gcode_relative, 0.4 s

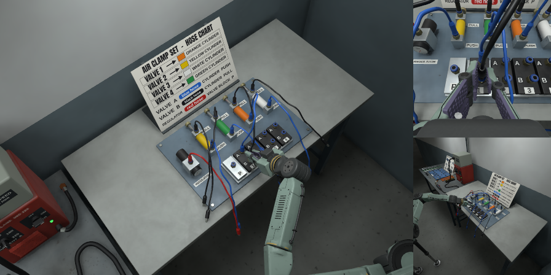R 759 233 958, 70 26 -67, 34 -94 0, 13. Base. Camera 185 543 2236, 48 -12 -87, -32 -95 -5

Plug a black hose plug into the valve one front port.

G91 G1 X0.6 Y0.5 Z-8.5 A0.1 B-0.3 C0.0 S0.0
